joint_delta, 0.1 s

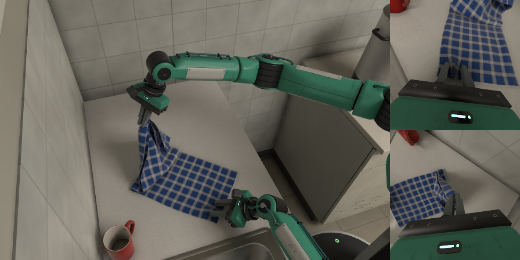R joints 83 50 -60 56 76 -84 -39, 779 -537 224, 38 8 -92, 62 -76 19, 4. L joints 68 -3 -94 81 24 -52 62, 609 -270 18, 59 -52 -62, -67 -74 -2, 30. Torso joints 694. Camera 835 175 973, -21 -63 -75, -95 31 1

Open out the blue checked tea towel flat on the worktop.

R500500500499500500499496 L498495500498499496501495
